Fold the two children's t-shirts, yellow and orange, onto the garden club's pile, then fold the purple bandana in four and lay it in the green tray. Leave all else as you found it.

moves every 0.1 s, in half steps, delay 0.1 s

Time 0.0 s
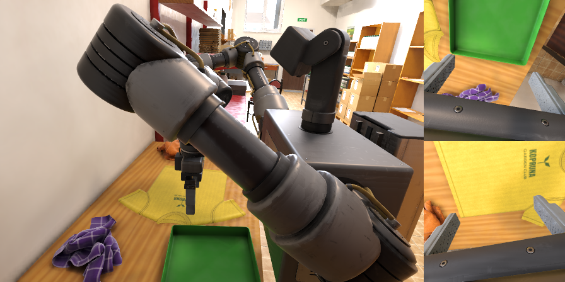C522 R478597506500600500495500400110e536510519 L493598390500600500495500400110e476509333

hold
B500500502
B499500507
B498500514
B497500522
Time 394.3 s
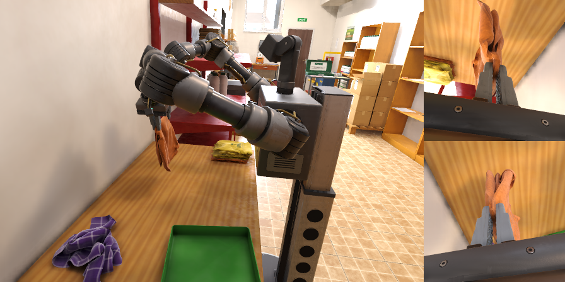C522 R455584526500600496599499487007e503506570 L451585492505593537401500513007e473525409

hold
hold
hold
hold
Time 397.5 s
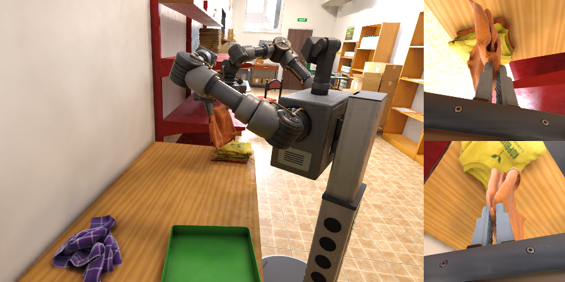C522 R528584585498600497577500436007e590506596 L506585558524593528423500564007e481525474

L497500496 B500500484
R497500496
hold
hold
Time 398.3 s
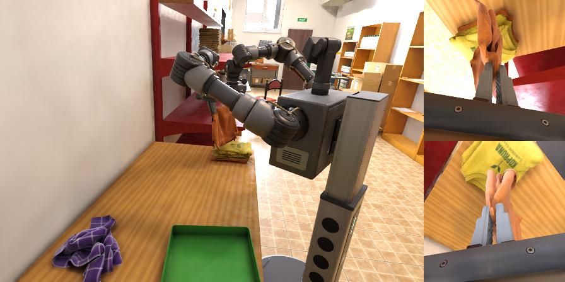C522 R532584588498600497574500433007e596506597 L508585562525593528426500567007e481525481

hold
hold
hold
hold
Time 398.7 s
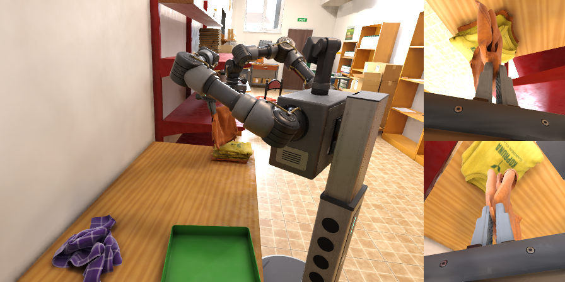C522 R532584588498600497574500433007e596506597 L508585562525593528426500567007e481525481

hold
hold
hold
hold
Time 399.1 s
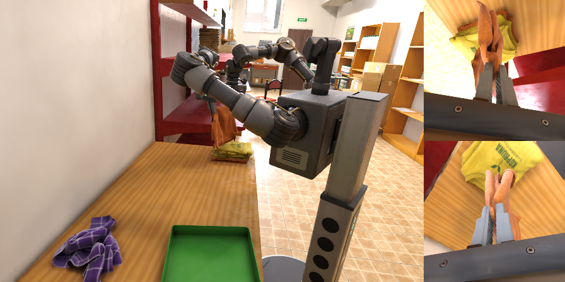C522 R532584588498600497574500433007e596506597 L508585562525593528426500567007e481525481

hold
hold
hold
hold
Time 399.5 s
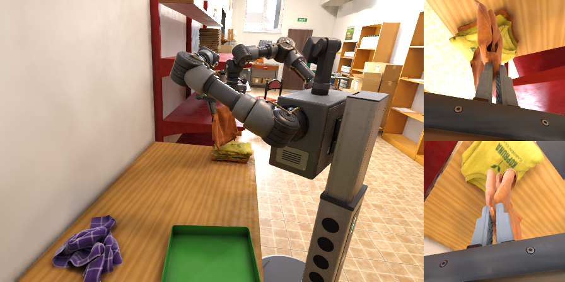C522 R532584588498600497574500433007e596506597 L508585562525593528426500567007e481525481

hold
hold
R493500505502498500500 L496498503500496500500
R485500510502494498500 L490498503502492500500
R473500520504488497500 L483498508504488497500
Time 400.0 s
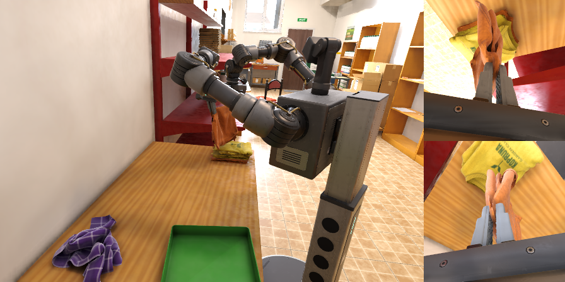C522 R531584589498600497574500433007e596506596 L508585562525593528425500566007e481525481

R463500527506482497500 L479498511504482497500
R454502533509476495500 L476498517505476495500
R452504535509472495500 L479498521506472497500
R453502539510470497500 L481498523506470497500
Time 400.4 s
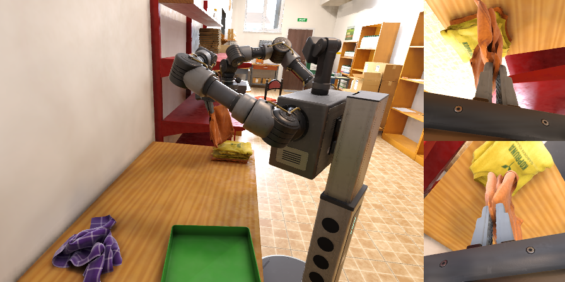C522 R525584594501600501582500442007e588507590 L505585565523592533418500557007e479527480

R454500543508470497500 L487498524506470497500
R456500547508468497500 L494500527508466497500
R460504546510466497500 L500502528508464497500
R464514545510462497500 L504510532506464497500
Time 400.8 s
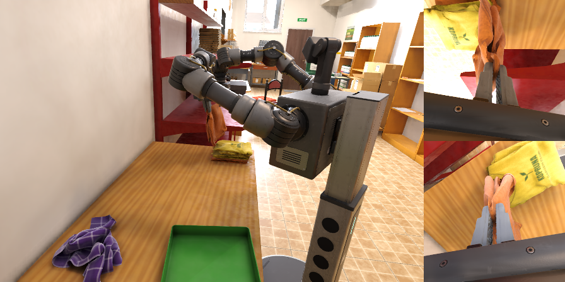C522 R516585602503600506592500460007e577512579 L502585569517590541408500539007e479529481

R470526545508464499500e462548489 L509522533506466497500
R483540535506472501500e482542517 L516538526504474501500
R495550525505482503500e503524536 L521550517505482503500
R514552510503492504500 L531550506503490506500
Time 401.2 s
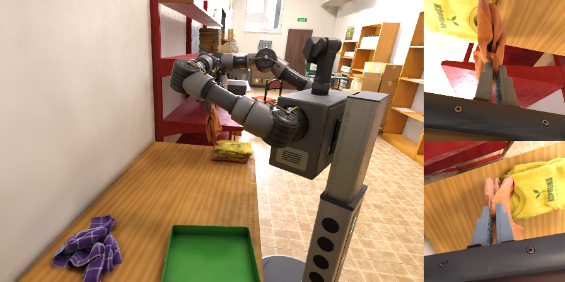C522 R510589609502599511598500482007e570520576 L503589575508588547402500517007e479532485

R528548498501498504500 L538548495501494508500
R539540492499500506500 L545540492499498506500
R548536493497500506500 L547540491497498506500e512506525
R550536495497498506500 L546538494e514504526
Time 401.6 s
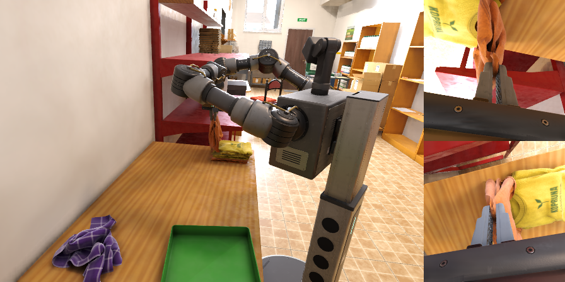C522 R514599610499599512599502486007e576520587 L510598575502588548401496512007e480537489

R550536495499498506500 L546536494497500505500
R548536493499500506500 L545536492497500505500
R548534493497500506500 L547536491
R548536495497500506500 L547538491499498504500
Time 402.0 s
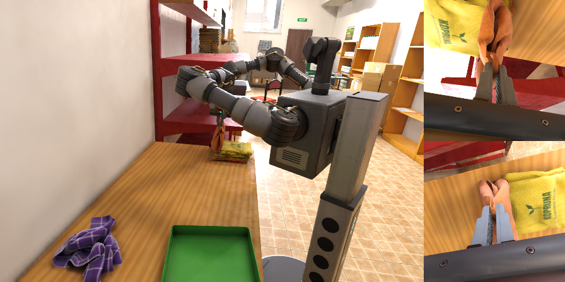C522 R523606609495599511599507486007e587519600 L519606574499589546401493512007e483538495

R548538495497500506500 L546540494497498505500
R548540493497500506500 L546540496497498506500
R546540494497498506500 L542542494497498508500
R543540492497498508500 L542542494499498508500
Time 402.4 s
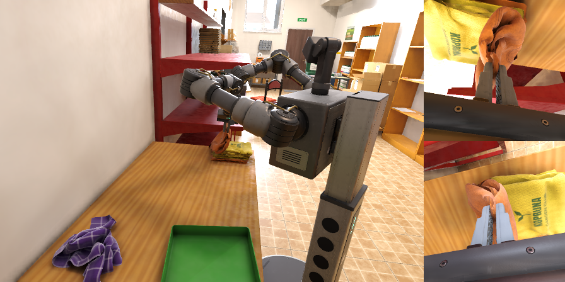C522 R533614608490599509598511486007e597522610 L528613573496589545401490511007e487540502

R543542492499500508500 L544544494499498508500e543498545
R541542492499500508500 L544544494497498508500e551484545
R542540494497500508500 L544542494497498510500e555490549
R544540496497498510500 L544540494497498510500e553508549
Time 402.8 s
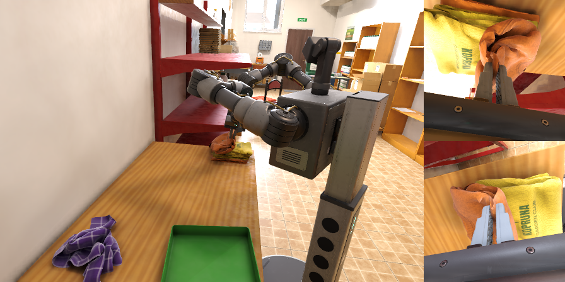C522 R541622607485599508598516486007e605526617 L536622572490590543402484510007e495541511

R546542496497498510500 L546542494497498510500e558514550
R546540496498498512500 L548538493497496510500e572498551
R546534494498500512500 L548534493498496512500e584488551
R543530492496500513500 L544528494498496512500e579488543
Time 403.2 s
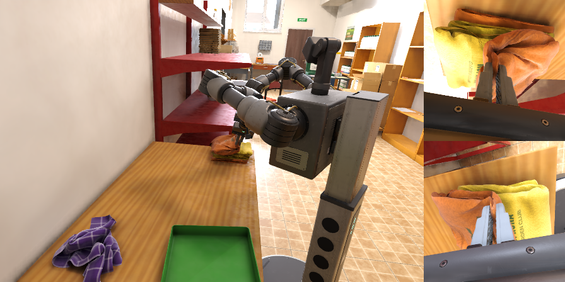C522 R549630606478597506596523487007e614532624 L545630571483589542403478509007e507542521

R539522492495500511500 L538524495497498510500e568502537
R530518496497498508500e543532522 L526518496497498506500e550506525
R518512498e531532518 L518512498497498505500
R508508499498500502500e520522511
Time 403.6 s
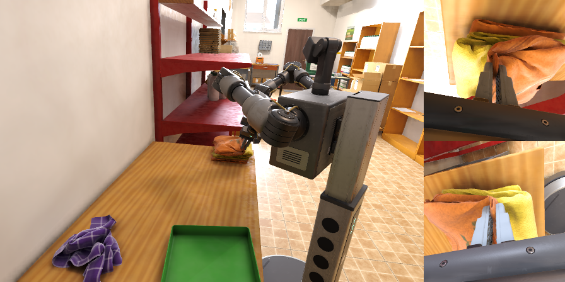C522 R557635605470595503594530486007e624538629 L552635570476589540405471507007e520541528

hold
hold
L502500498
hold
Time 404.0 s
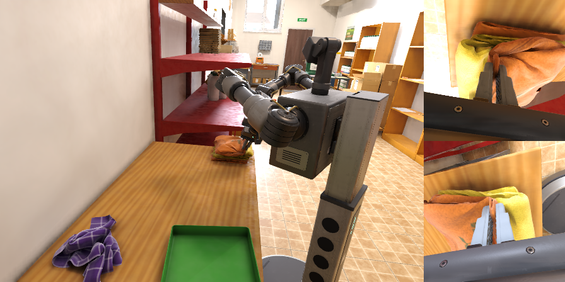C522 R558636605469595503594531486007e626540630 L553636570475589539405470507007e523541529

hold
hold
L500500500
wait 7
R506502499 L506500499500500502500
R510502499500498502500 L510500499
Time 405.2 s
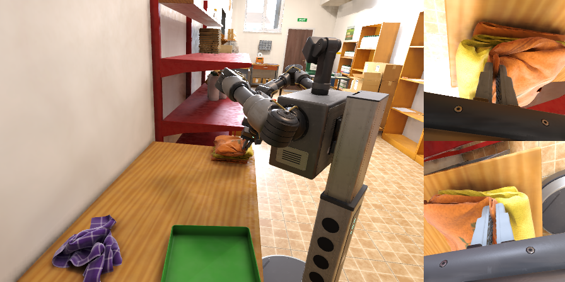C522 R558636605469595503594531486007e626540630 L553636570475589539405470507007e523541529

R516504498 L514500498500500502500
R516504498501500504523 L512500498500500502523
L508500497
hold
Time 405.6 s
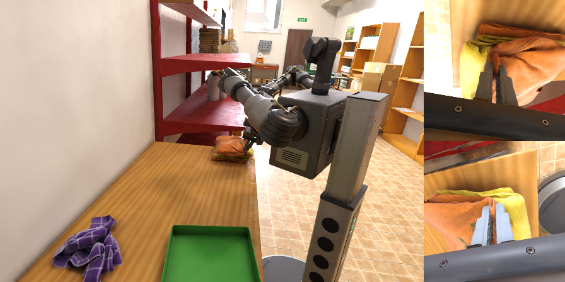C522 R560636604468595503594532487007e629541631 L555636570474588539405469507007e525541530

hold
L500500500
hold
hold
